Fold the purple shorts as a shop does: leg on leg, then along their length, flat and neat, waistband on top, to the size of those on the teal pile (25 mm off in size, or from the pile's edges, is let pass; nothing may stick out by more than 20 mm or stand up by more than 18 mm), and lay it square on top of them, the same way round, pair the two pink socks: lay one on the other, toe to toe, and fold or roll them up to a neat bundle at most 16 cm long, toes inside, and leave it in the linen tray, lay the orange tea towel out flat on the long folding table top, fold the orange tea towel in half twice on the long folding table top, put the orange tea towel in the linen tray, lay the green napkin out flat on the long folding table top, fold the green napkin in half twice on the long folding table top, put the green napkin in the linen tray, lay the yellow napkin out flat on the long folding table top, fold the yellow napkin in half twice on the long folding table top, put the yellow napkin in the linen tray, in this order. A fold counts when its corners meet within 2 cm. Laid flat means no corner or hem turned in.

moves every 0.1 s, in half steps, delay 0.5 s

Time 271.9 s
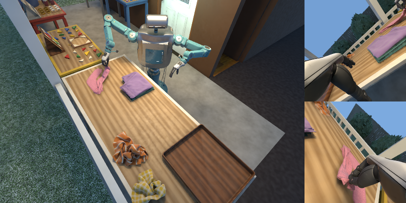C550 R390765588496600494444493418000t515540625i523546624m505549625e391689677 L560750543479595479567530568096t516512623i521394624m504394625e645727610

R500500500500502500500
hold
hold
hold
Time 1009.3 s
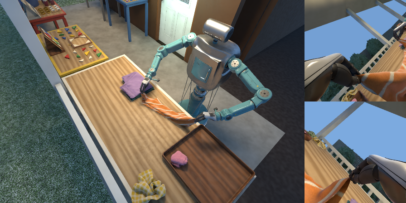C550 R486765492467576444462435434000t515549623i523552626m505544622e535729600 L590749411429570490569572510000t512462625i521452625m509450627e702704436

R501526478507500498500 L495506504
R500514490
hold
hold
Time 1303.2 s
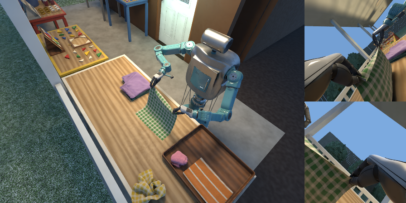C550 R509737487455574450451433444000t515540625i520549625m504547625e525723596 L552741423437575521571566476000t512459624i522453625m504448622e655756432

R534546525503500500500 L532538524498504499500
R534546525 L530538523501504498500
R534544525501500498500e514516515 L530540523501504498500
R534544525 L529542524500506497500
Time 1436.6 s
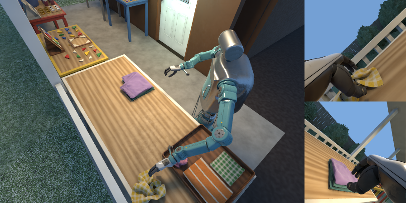C550 R544745534448585497415447494026t515526624i521567626m504567625e631736595 L511776325453583471570555545060t515491624i521416625m504416625e606705356

L498510496
L498510496
L498506496
L498504499
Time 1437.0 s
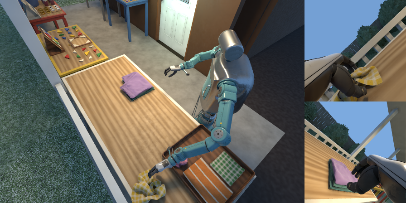C550 R544745534448585497415447494026t515526624i521567626m504567625e631736595 L510779324453583471570555545060t515491624i521416625m504416625e606708357

hold
hold
hold
L500502497
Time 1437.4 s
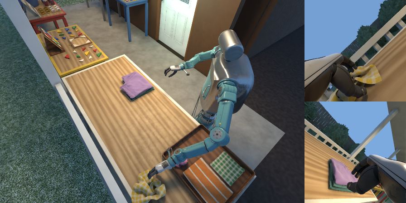C550 R544745534448585497415447494026t515526624i521567626m504567625e631736595 L510781323453583471570555545060t515491624i521416625m504416625e605710358

L496504495501500498500
L493504492
L492504494
L492504494
L492504494
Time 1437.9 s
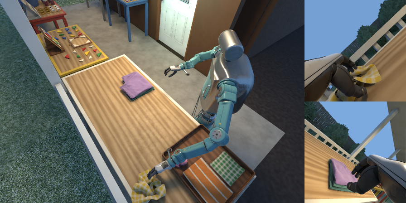C550 R544745534448585497415447494026t515526624i521567626m504567625e631736595 L510781323453583471570555545060t515491624i521416625m504416625e605711358

L490502493500498500500
L490500493
L490502493
L490500493
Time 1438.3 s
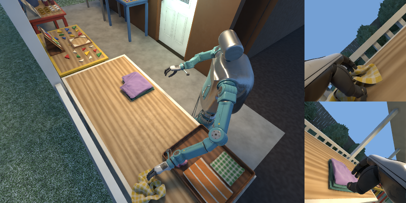C550 R544745534448585497415447494026t515526624i521567626m504567625e631736595 L508782322453584472571555545060t515491624i521416625m504416625e604713360

L490500493
L490500493
L489500494
L489500494
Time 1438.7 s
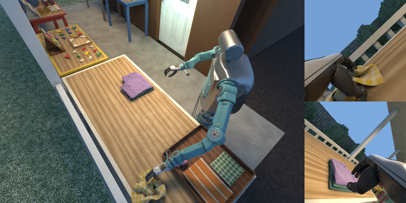C550 R544745534448585497415447494026t515526624i521567626m504567625e631736595 L506782320454584471570554546060t515491624i521416625m504416625e603715361

L491500496
L492502497
L494500498
L493500502
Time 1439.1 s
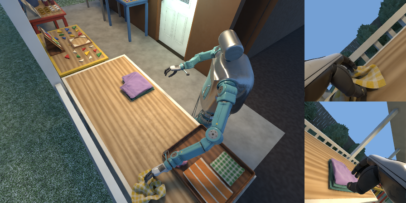C550 R544745534448585497415447494026t515526624i521567626m504567625e631736595 L504782319454584471570554545060t515491624i521416625m504416625e601717363

L492500507
L491500508
L493500510
L493500510
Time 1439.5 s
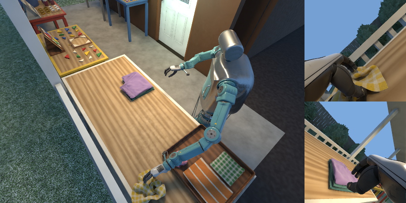C550 R544745534448585497415447494026t515526624i521567626m504567625e631736595 L502782318454584471570554545060t515491624i521416625m504416625e599718364

L493500510
L494500511
L494500511
L496498509
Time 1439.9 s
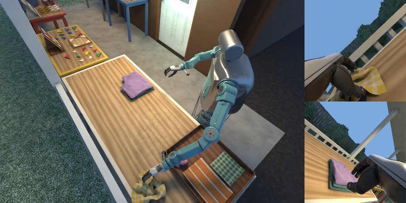C550 R544745534448585497415447494026t515526624i521567626m504567625e631736595 L501782319454584471570555545060t515491624i521416625m504416625e598718365

L496498509
L497498508
L498500506
hold
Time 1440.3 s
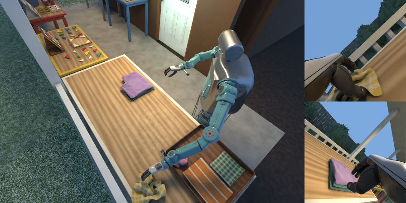C550 R544745534448585497415447494026t515526624i521567626m504567625e631736595 L499782322454584471570555545060t515491624i521416625m504416625e598719365

hold
hold
L498502499498502499500
L494506498
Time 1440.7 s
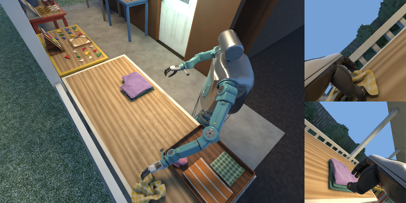C550 R544745534448585497415447494026t515526624i521567626m504567625e631736595 L499782323454584471570555545060t515491624i521416625m504416625e597718365

L492506497
L491504498
L490502497
L488500499
hold
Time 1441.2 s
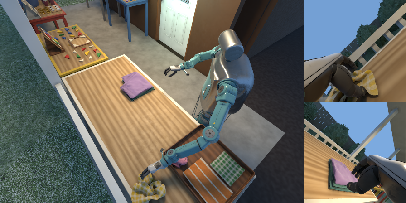C550 R544745534448585497415447494026t515526624i521567626m504567625e631736595 L498783323454584471571555544060t515491624i521416625m504416625e597719366

L497500500
hold
hold
hold
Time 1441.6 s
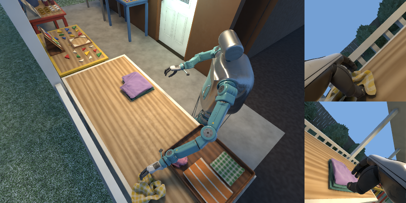C550 R544745534448585497415447494026t515526624i521567626m504567625e631736595 L496783323454584471571554544060t515491624i521416625m504416625e594721368

L496500502
L493498502
L490498503
L490498503
L489498504
L489496504502500501500
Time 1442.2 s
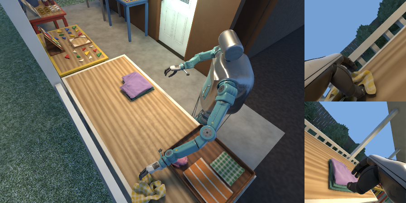C550 R544745534448585497415447494026t515526624i521567626m504567625e631736595 L496783323454584471571554544060t515491624i521416625m504416625e594721369

L492498504
L493498502
hold
hold
